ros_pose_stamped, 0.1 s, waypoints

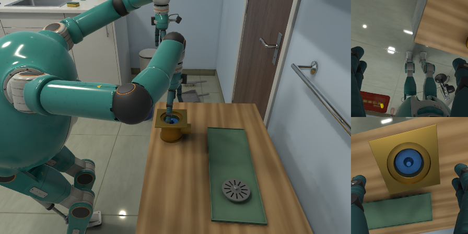R 499 -163 937, 0 5 -100, 39 92 4, 126, tips 0 -76 146, 12 73 147, -12 73 146. L 514 127 1048, 0 0 -100, 0 -100 0, 126, tips 0 75 145, 12 -74 147, -12 -74 147. Base. Camera 330 -944 1439, 18 80 -57, 98 -22 1
right_pose: {position: {x: 0.4986, y: -0.1626, z: 0.9370}, orientation: {x: -0.201, y: -0.979, z: -0.023, w: 0.005}}
right_gripper: {position: 0.1261}
right_thumb: {thumb_x: 0.0000, thumb_y: -0.0757, thumb_z: 0.1455}
right_index: {index_x: 0.0115, index_y: 0.0732, index_z: 0.1467}
right_middle: {middle_x: -0.0115, middle_y: 0.0733, middle_z: 0.1464}
left_pose: {position: {x: 0.5135, y: 0.1274, z: 1.0479}, orientation: {x: 1.000, y: 0.000, z: 0.000, w: 0.000}}
left_gripper: {position: 0.1261}
left_thumb: {thumb_x: 0.0000, thumb_y: 0.0751, thumb_z: 0.1454}
left_index: {index_x: 0.0115, index_y: -0.0741, index_z: 0.1465}
left_middle: {middle_x: -0.0115, middle_y: -0.0741, middle_z: 0.1465}
base: {forward: 0.0000, left: 0.0000, turn_left: 0.000}

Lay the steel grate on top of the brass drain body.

right_pose: {position: {x: 0.5022, y: -0.1719, z: 0.9370}, orientation: {x: -0.201, y: -0.979, z: -0.025, w: 0.007}}
right_gripper: {position: 0.1244}
right_thumb: {thumb_x: 0.0000, thumb_y: -0.0698, thumb_z: 0.1470}
right_index: {index_x: 0.0115, index_y: 0.0696, index_z: 0.1481}
right_middle: {middle_x: -0.0115, middle_y: 0.0685, middle_z: 0.1479}
base: {forward: -0.0001, left: 0.0001, turn_left: 0.000}
